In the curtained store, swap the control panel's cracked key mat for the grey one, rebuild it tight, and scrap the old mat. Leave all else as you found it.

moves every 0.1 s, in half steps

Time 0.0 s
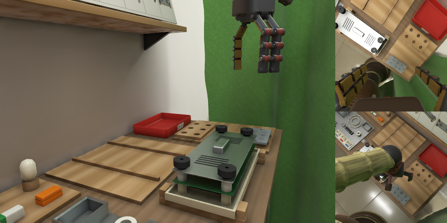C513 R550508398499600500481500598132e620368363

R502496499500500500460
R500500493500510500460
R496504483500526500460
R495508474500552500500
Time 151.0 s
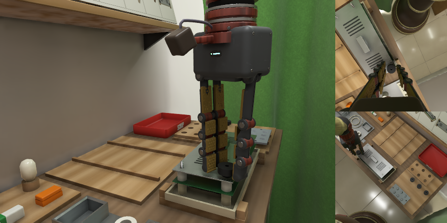C513 R521535331500600500560500420032e590387338

hold
R501496502500498500489
R503496501500496500500
R503496501500486500500
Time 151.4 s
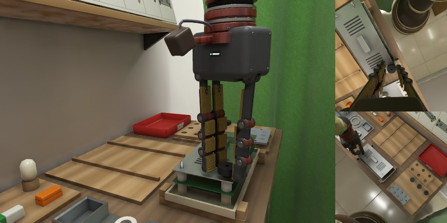C513 R521535331500600500561500421031e590387338

R503498501500472500500
R501498502500434500500
R499498503498398501500
R501498502497378499500
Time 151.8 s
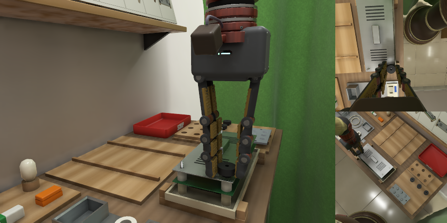C513 R521535331500600500593500463025e590387338

R501498502499374498500
R501498502500372500500
R501498502500372500500
R503498501498374501500
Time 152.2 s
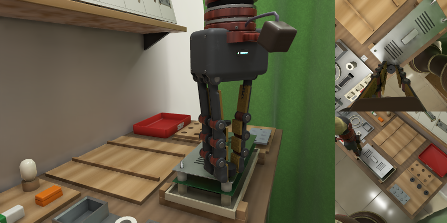C513 R521535331500600500586500550025e590387338

R503498501499374498500
R503498501499374498500
R504498502499374498500
R504498502500374500500
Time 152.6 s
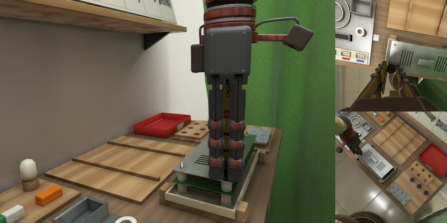C513 R521535331500600500526500597025e590387338

R504498502500372500500
R504498502499372498500
R502498503499374498500
R502498503500374500500
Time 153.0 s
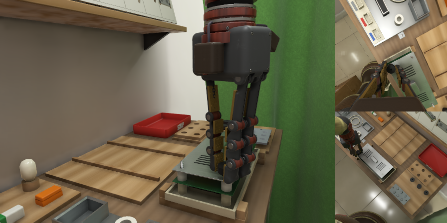C513 R521535331500600500432500573024e590387338

R503498505500372500500
R503498505500372500500
R503498505500374500500
R502498503500374500500
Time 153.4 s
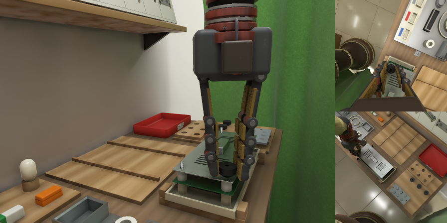C513 R521535331500600500400500492024e590387338

R500498504500374500500
R500498504500374500500
R500498504500372500500
R500498504500372500500
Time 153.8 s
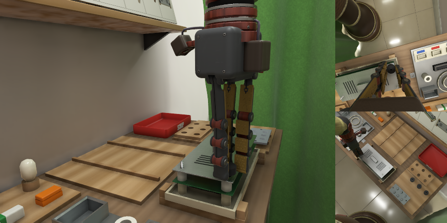C513 R521535331500600500444500417024e590387338

R500496504500382500500
R499494503498424501500
R499492503498470501500
hold
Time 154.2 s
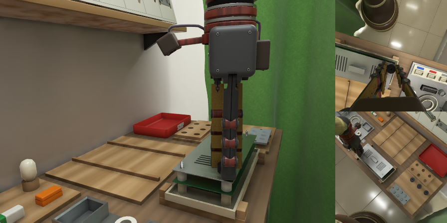C513 R521534331500600500486500401024e590387338

R499492503
hold
hold
R500480504500516500500
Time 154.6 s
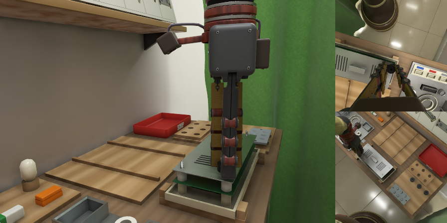C513 R521534331500600500485500401024e590386338

R501466509501538502500
R503458534501568502500
R509464561500594500500
R509476584500608500500
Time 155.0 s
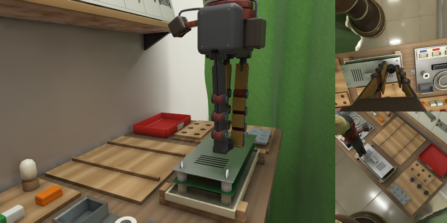C513 R522527339499600499437499422024e595382341

R510488593502614499500
R511496598502614499500
R511496598502614499500
R512496599502614499500
